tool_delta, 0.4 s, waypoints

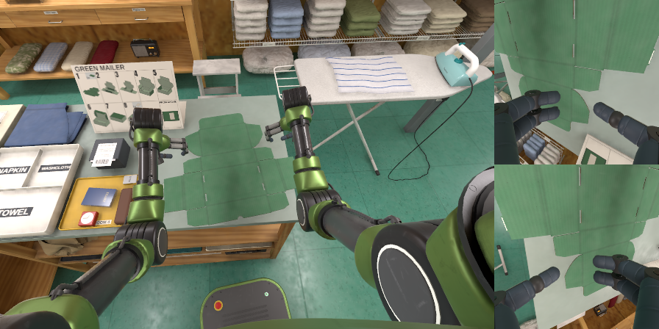R 114 736 580, -44 90 4, -88 -42 -24, 42, tips 0 -30 129, 12 29 131, -12 29 131. L -264 736 506, 39 90 21, -90 42 -12, 42, tips 0 30 129, 12 -29 130, -12 -29 130. Base. Camera 867, 0 85 53, 100 0 0

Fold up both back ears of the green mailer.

R498474560508501500501t500500500i500500500m500500500 L501528559492500500501t500500500i500500500m500500500 B500500500
